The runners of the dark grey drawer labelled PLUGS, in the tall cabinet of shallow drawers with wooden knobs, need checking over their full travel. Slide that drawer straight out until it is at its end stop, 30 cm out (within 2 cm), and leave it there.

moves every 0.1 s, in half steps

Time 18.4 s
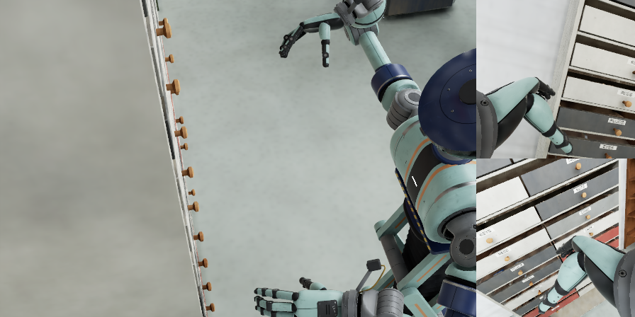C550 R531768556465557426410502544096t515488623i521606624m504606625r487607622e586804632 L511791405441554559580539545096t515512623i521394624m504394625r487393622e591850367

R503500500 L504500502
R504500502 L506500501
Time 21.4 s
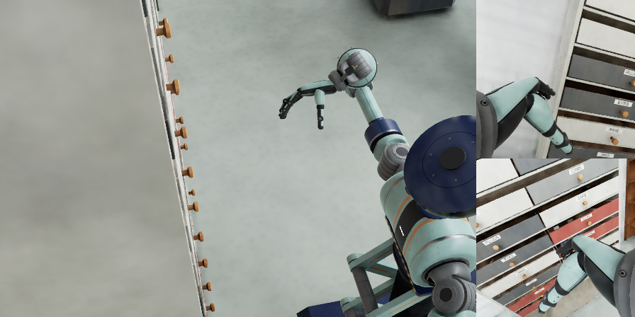C550 R531827556465557426410502544096t515488623i521606624m504606625r487607622e588861632 L511850405441554560581539545096t515512623i521394624m504394625r487393622e592907367

R503528500e464536491 L503526500e485534503
R503518500e469526490 L503518500e488524504
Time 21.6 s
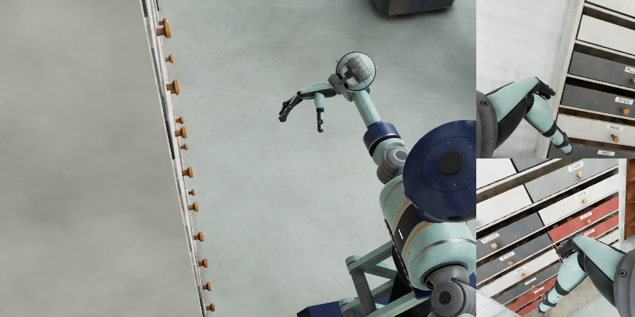C550 R531830556465557426410502544096t515488623i521606624m504606625r487607622e586865632 L511853405441554559581539545096t515512623i521394624m504394625r487393622e591911367

R503508500e478512493 L504508499e491514504
hold
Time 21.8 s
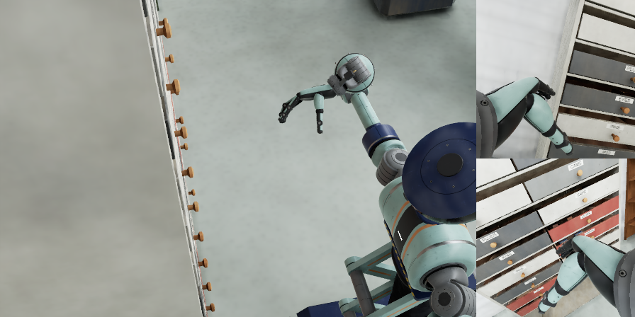C550 R531830556465557426410502544096t515488623i521606624m504606625r487607622e585867631 L511853405441554559581539545096t515512623i521394624m504394625r487393622e590912367

L506500501
hold
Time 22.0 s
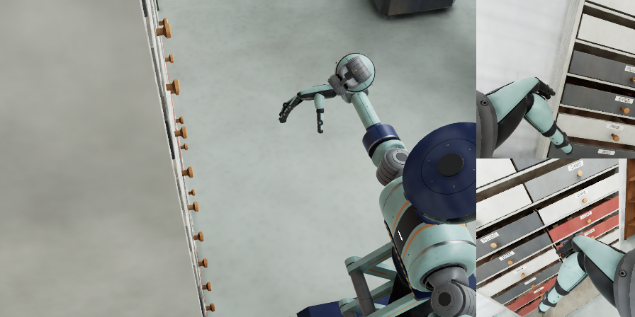C550 R531830556465557426410502544096t515488623i521606624m504606625r487607622e585867631 L511853405441554559581539545096t515512623i521394624m504394625r487393622e591912367

hold
R493496483501504502500t500501500i500499500m500499500r500499500
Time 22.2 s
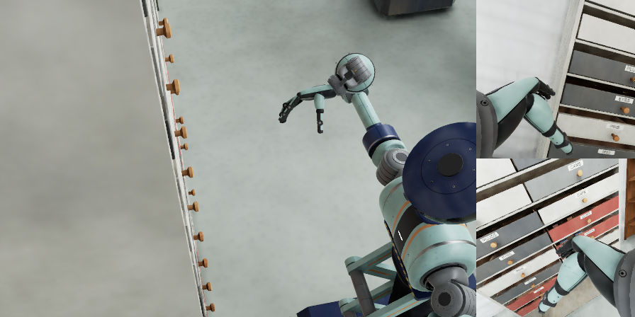C550 R531830556465557426410502544096t515488623i521606624m504606625r487607622e585867631 L511853405441554559581539545096t515512623i521394624m504394625r487393622e591912367

R483488463501510502500t500504501i500496501m500496500r500496500
R468480437503516500500t500507501i500493501m500493500r500493500
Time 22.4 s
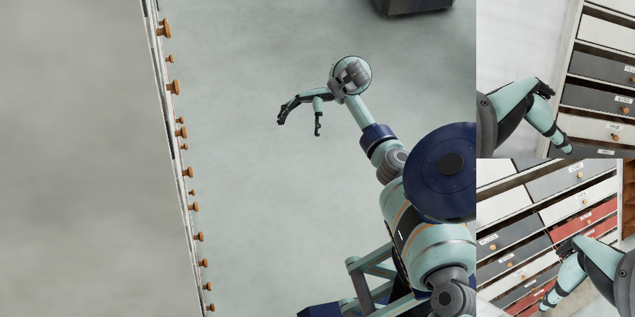C550 R528829551461558428412501548096t515490624i521603625m504604625r488604622e577865628 L511853405441554559581539545096t515512623i521394624m504394625r487393622e591912367

R458474420504522502500t500509501i500491501m500490500r500491500e370442423
R455474409505524504500t500510500i500490500m500489500r500490500e399426420 L502500499
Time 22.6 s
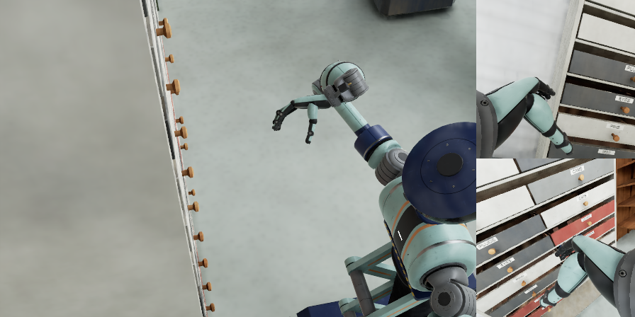C550 R524827545457558431415501553088t515495624i521598626m504599625r488600622e564858621 L511854405441554559581539545096t515512623i521394624m504394625r487393622e591912367

R456472411503524505500t500511500i500490500m500489500r500489500e431418424
R456474414503522505500t500511500i500490500m500489500r500489500e452418426
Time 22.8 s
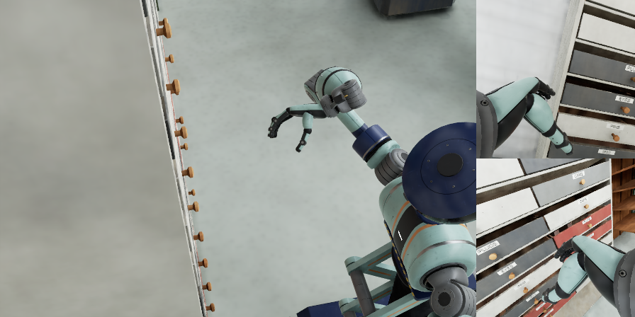C550 R518823533449559438422498562072t515503624i521590625m504590625r488591622e557849613 L511854405441554559581539545096t515512623i521394624m504394625r487393622e591912367

R451476414504522502500t500511500i500490500m500489500r500489500e467416425
R449480414504524502500t500511500i500489500m500489500r500489500e476416421
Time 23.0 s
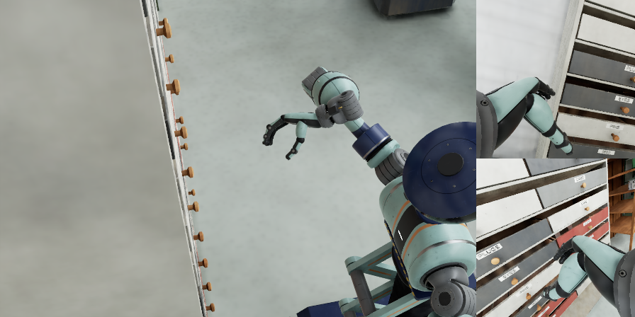C550 R512821524444560443427496568058t515510624i521583626m504583625r488584622e554839605 L511854405441554559581539545096t515512623i521394624m504394625r487393622e591912367

R447478415503524505500t500505500i500498500m500499500r500495500e485418417
R448480417503522505500t501518498i500491499m500496499r500496500e492422413
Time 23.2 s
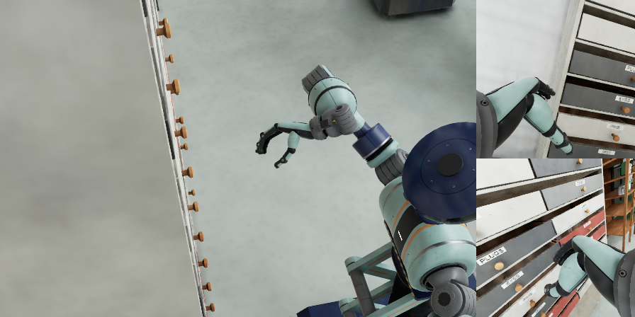C550 R506819515438560449433494574052t515514624i521580626m504581625r488580622e554829597 L511854405441554559581539545096t515512623i521394624m504394625r487393622e591912367

R445482419502522503500t500499500i500498500m500498500e497424406
R441484420502524503500t500499500i500499500m500499500r500498500e492434395
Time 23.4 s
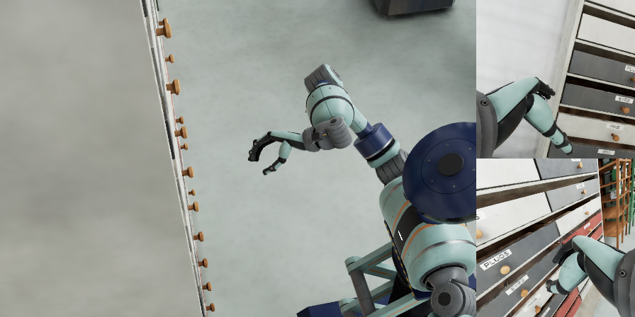C550 R499817507433560456440492580043t515519624i521576625m504579625r488579622e554820587 L511853405441554559581539545096t515512623i521394624m504394625r487393622e591912367

R438488419502524503500t499495500i500501500m500498500e478458386
R434494421504522502500t500499500e466480379
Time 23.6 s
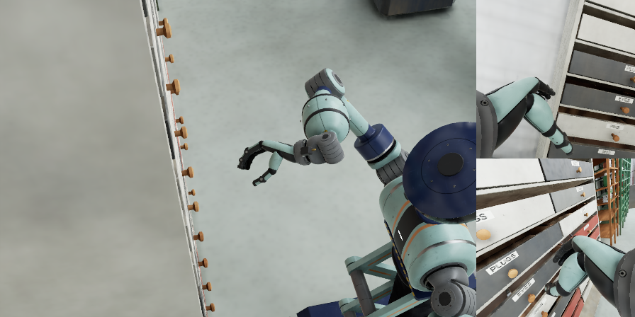C550 R492816498429560463447491585047t515516624i521577625m504579625r488578622e554814576 L511854405441554559581539545096t515512623i521394624m504394625r487393622e591912367

R431498427504522502500m500498500e463496379
R428502436503522505500e466506382
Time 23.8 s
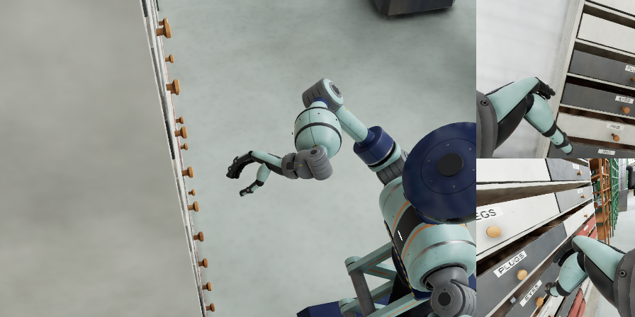C550 R486816493427560468453489587046t515516624i521577625m504577625r488578622e551812564 L511854405441554559581539545096t515512623i521394624m504394625r487393622e591912367

R429508445503520505500e469516390
R443510462502516503500
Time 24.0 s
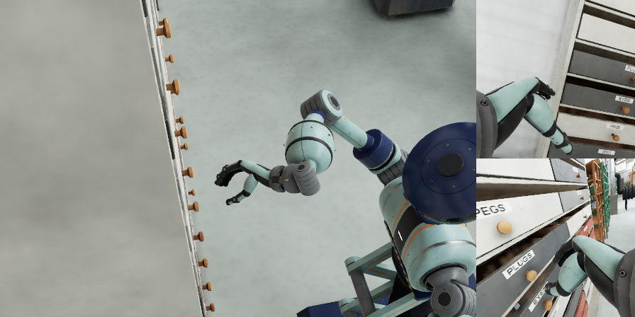C550 R476817486423560476461487591046t515516624i521577625m504577625r488578622e549812553 L511854405441554559581539545096t515512623i521394624m504394625r487393622e591912367

R462510478501510502500
R483506493500504503500
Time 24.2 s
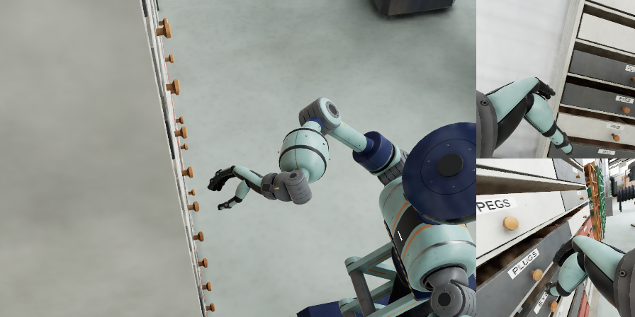C550 R473818484422559479464486592046t515516624i521577625m504577625r488578622e548814547 L511854405441554559581539545096t515512623i521394624m504394625r487393622e591912367

R497502500
hold
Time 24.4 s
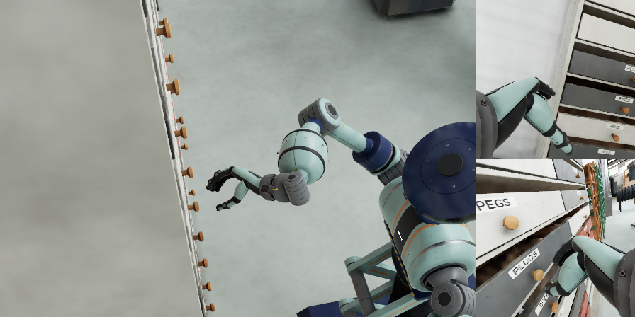C550 R472818484422559479465486592046t515516624i521577625m504577625r488578622e547814546 L511854405441554559581539545096t515512623i521394624m504394625r487393622e591912367

hold
hold
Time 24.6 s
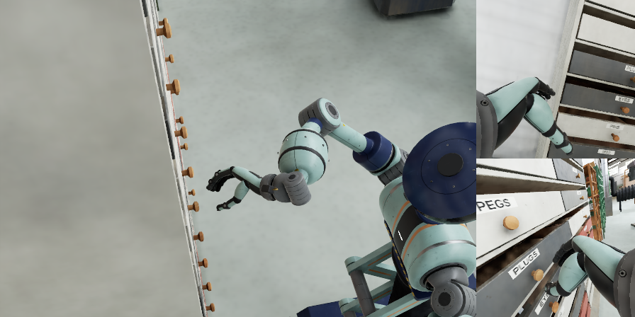C550 R473818484422559479464486592046t515516624i521577625m504577625r488578622e547814546 L511854405441554559581539545096t515512623i521394624m504394625r487393622e591912367

hold
hold
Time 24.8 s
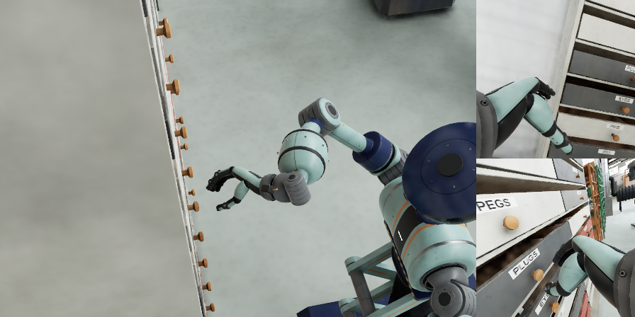C550 R472818484422559479464486592046t515516624i521577625m504577625r488578622e547814546 L511854405441554559581539545096t515512623i521394624m504394625r487393622e591912367

R507498503
hold
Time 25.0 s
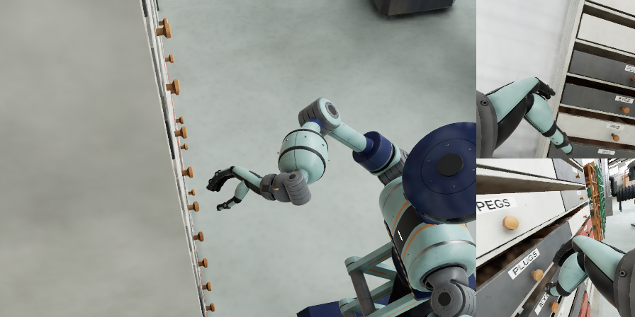C550 R473818484422559479464486592046t515516624i521577625m504577625r488578622e547814546 L511854405441554559581539545096t515512623i521394624m504394625r487393622e591912367

hold
hold
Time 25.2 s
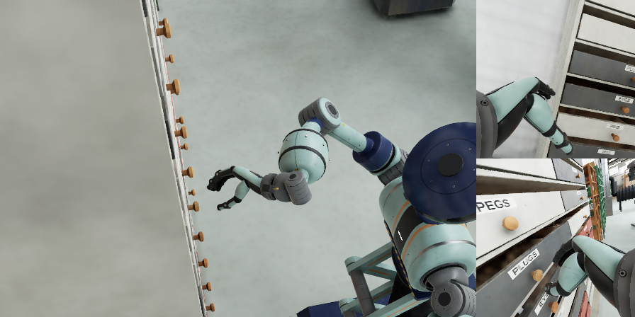C550 R473818484422559479464486592046t515516624i521577625m504577625r488578622e547814547 L511854405441554559581539545096t515512623i521394624m504394625r487393622e591912367

R485506496
R466514490
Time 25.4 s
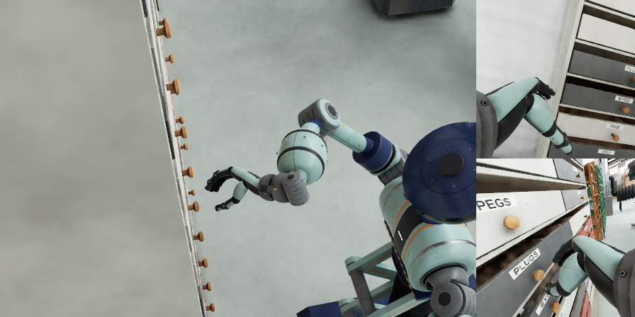C550 R472818484422559479464486592046t515516624i521577625m504577625r488578622e547814546 L511854405441554559581539545096t515512623i521394624m504394625r487393622e591912367

R451520483
R448520483t500501500i500499500m500499500r500498500
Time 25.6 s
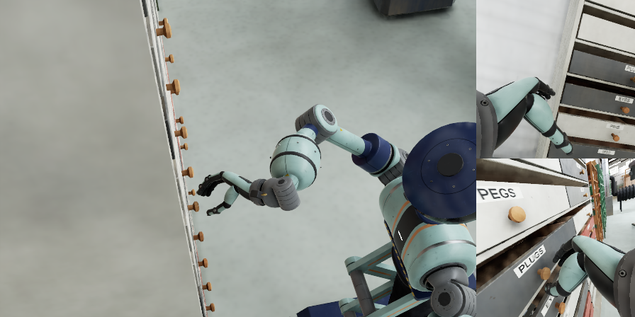C550 R465821482422559479464486592046t515516624i521577625m504577625r488578622e545817543 L511854405441554559581539545096t515512623i521394624m504394625r487393622e591912367

R461514486t500504500i500496500m500495500r500495500
R477508492r500495500
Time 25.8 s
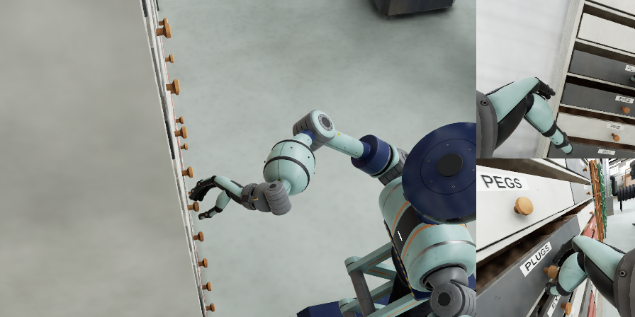C550 R460823480422559479464486592041t515518624i521575625m504574625r488575622e543819540 L511854405441554559581538545096t515512623i521394624m504394625r487393622e591912367

R493504497t500504500i500496500m500495500r500495500e491514477
Rt500504500i500496500m500495500r500495500
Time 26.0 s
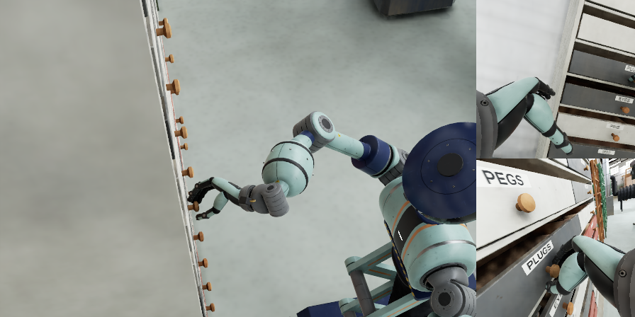C550 R460823480422559479465486592037t515520624i521572625m504572625r488572622e543819539 L511854405441554559581539545096t515512623i521394624m504394625r487393622e591912367

R504498502i500496500m500495500r500495500
Rt500503500i500496500m500495500r500495500
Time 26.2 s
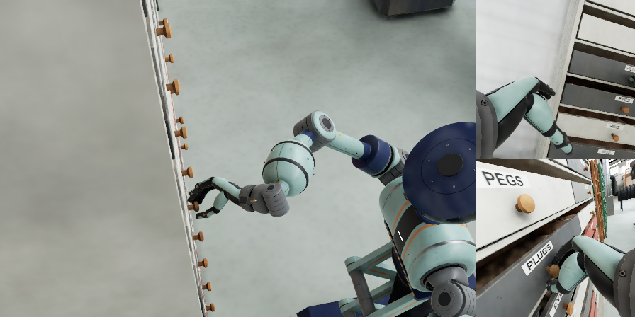C550 R460823480422559479464486592033t515522624i521570625m504569625r488570622e544819539 L511854405441554559581539545096t515512623i521394624m504394625r487393622e591912367

Rt500504500i500496500m500495500r500495500
Ri500496500m500495500r500495500
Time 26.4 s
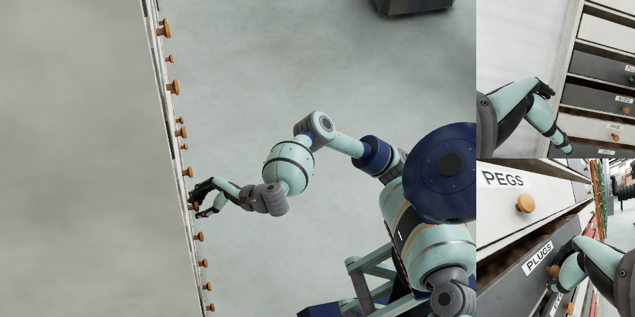C550 R460823480422559479464486592027t515524624i521567625m504565625r488566622e544819539 L511854405441554559581539545096t515512623i521394624m504394625r487393622e591912367

Rt500504500i500496500m500495500r500495500
Rt500504500i500496500m500495500r500495500
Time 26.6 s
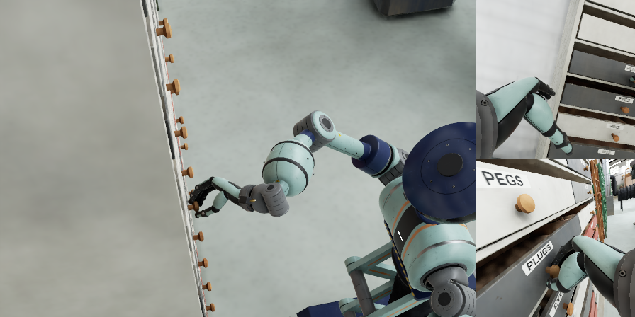C550 R460823480422559479464486592023t516526624i521565625m504563626r488563622e544819539 L511854405441554559581539545096t515512623i521394624m504394625r487393622e591912367

R503500500t499504500i500496500m500501500r500495500
Rt499504500i500496500r500495500
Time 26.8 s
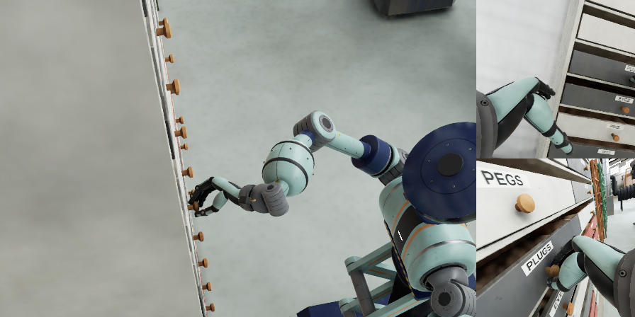C550 R459823480422559479464486592020t515528624i521563625m504563626r488560622e544819539 L511854405441554559581539545096t515512623i521394624m504394625r487393622e591912367

Rt500499500i500498500r500495500
R506498501t501514496i500493498m500493498r500499500
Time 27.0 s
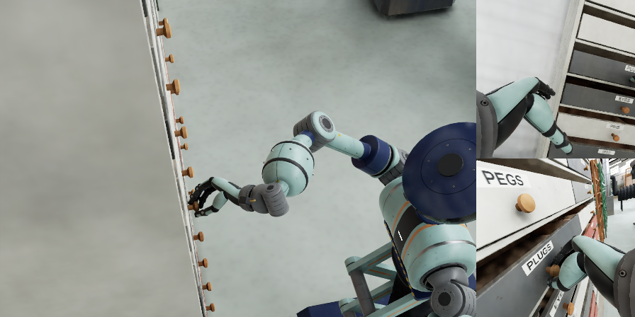C550 R459823480422559479464486592021t515528624i521563626m504565625r488557622e544819539 L511854405441554559581539545096t515512623i521394624m504394625r487393622e591912367

R515498504t503526491i499486495m500489497
R528498505t502519494i499490496m500492498
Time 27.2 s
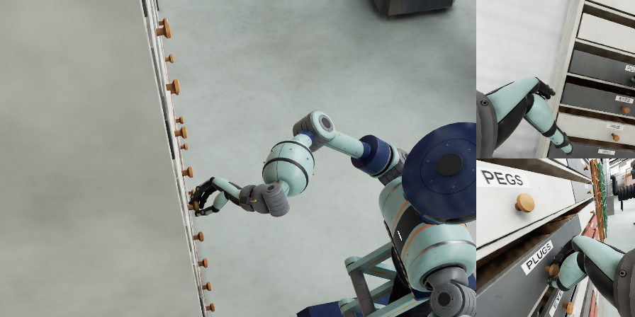C550 R460823480422559479464486592015t516531624i521563625m504561625r488557622e544819539 L510854405441554560581538545096t515512623i521394624m504394625r487393622e591912367

R551498510t501520493i499488495
R575496516t501523491i499484494m501493497
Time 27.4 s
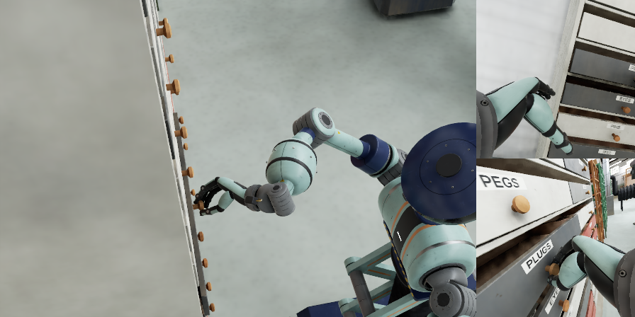C550 R465824481422559478464486592015t516532624i521563625m504561625r488558622e544818542 L510854405441554560581538545096t515512623i521394624m504394625r487393622e591912367

R592496518t501526489i499482493m501492496e509488526
R597496519t502529487i498480492m501491496e511486526
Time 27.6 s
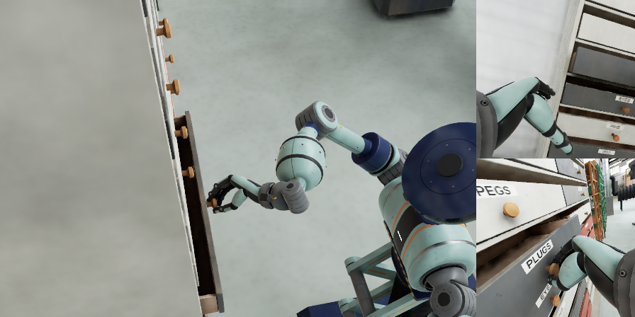C550 R474824482422558478464486592014t517532624i522563625m504561625r488558622e546816546 L511854405441554560581538545096t515512623i521394624m504394625r487393622e591912367

R598496521t502532485i498478491m501490496e515482524
R598496521t503534483i498477490m501489495e528472522
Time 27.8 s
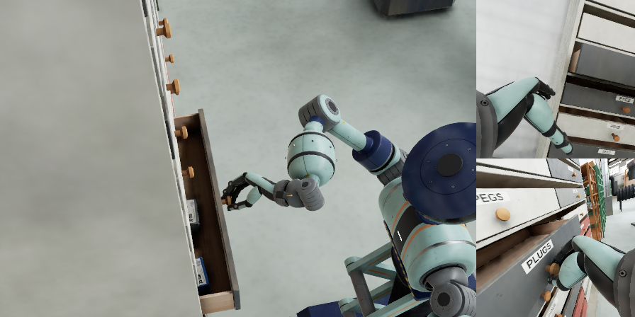C550 R483824483422558478464486592014t516533623i521563625m504561625r488558622e548813549 L510854405441554560581538545096t515512623i521394624m504394625r487393622e591912367

R598496521e544462518
R598496521e552458515
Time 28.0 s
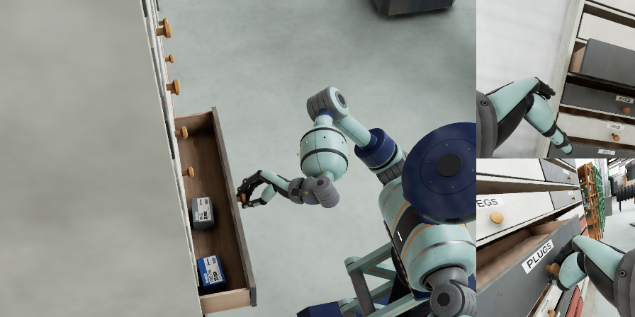C550 R492823485422558478464486592014t516533623i519563625m504561625r488558622e554808552 L511854405441554560581538545096t515512623i521394624m504394625r487393622e591912367

R598496521e558458513
R597496522e560460512
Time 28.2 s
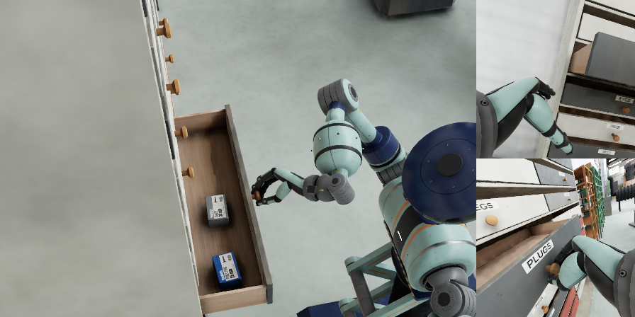C550 R501823486422558478463486592014t516533623i519563625m504561625r488558622e561803554 L511854405441554560581538545096t515512623i521394624m504394625r487393622e591912367

R597496522e549472510
R597496522e531484510
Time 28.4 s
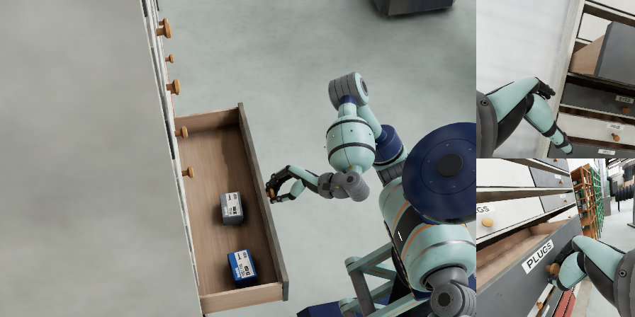C550 R510823488422559478463486592014t516533623i519563625m504561625r488558622e568799556 L511854405441554560581538545096t515512623i521394624m504394625r487393622e591912367

R594498522t502533484e523490508
R588498521e533484506
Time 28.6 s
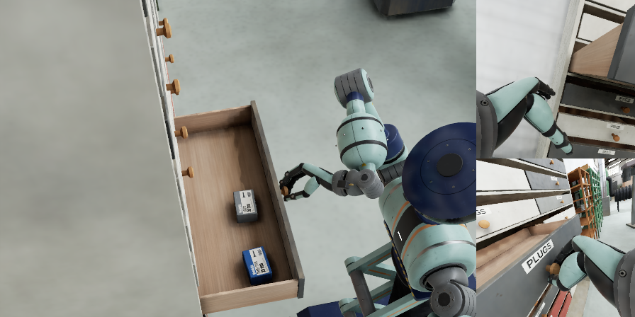C550 R519823489422558477463486592014t516533623i519563625m504560625r488558622e571798558 L511854405441554560581538545096t515512623i521394624m504394625r487393622e591912367

R583498520e544480503
R574498518e536486502
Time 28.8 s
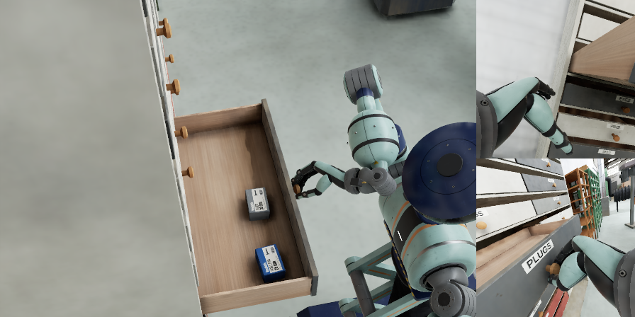C550 R524823490422559477463486592014t516533623i519563625m504560625r488558622e577795559 L511854405441554560581538545096t515512623i521394624m504394625r487393622e591912367

R563498516
R550498516
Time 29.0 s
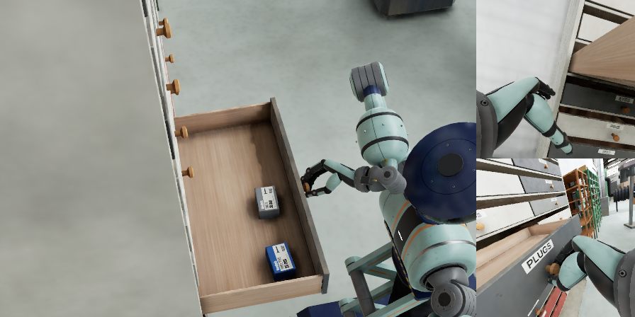C550 R531823492422559477463486592014t516533623i519563625m504560625r488558622e581794560 L511854405441554560581539545096t515512623i521394624m504394625r487393622e591912367

R538498512
R527498510500504500500
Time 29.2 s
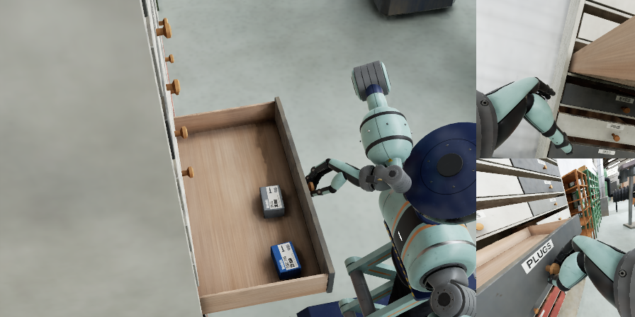C550 R534823492422559477463487592014t516533623i519563625m504560625r488558622e583793560 L510854405441554560581538545096t515512623i521394624m504394625r487393622e591912367

R519498509
hold
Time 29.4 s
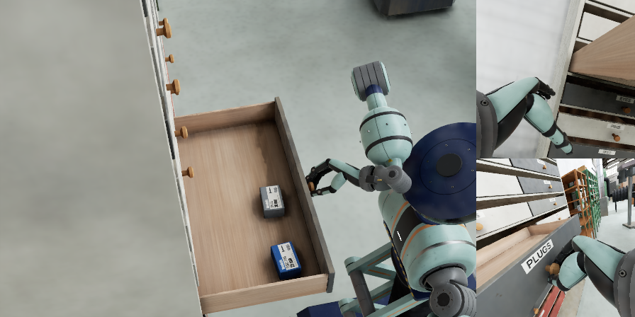C550 R534823492422559478464487592014t516533623i519563625m504560625r488558622e583793560 L510854405441554560581538545096t515512623i521394624m504394625r487393622e591912367

hold
Rt504534483i501478492
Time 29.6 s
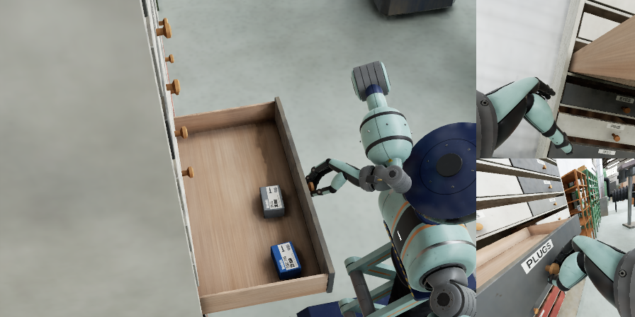C550 R534823492422559478464487592014t516533623i519563625m504560625r488558622e583793560 L510854405441554560581538545096t515512623i521394624m504394625r487393622e591912367

Rt502526489i501483494m500492497
Rt500509497i500494498m500497499
